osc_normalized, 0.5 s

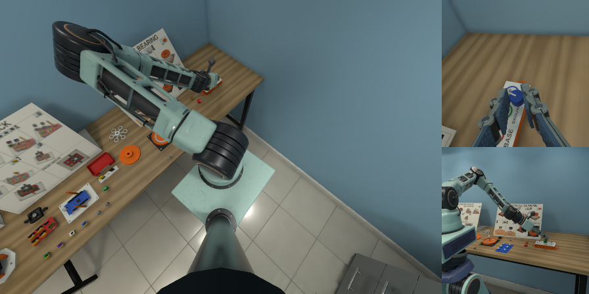R 411 -411 97, 31 -72 -62, -91 -41 2, 22. Base. Camera -45 92 734, 23 -28 -93, -78 -63 0

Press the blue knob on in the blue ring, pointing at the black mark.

[0.168, -0.199, -0.071, 0.010, 0.002, 0.287, 0.85, 0.000, 0.000, 0.000]
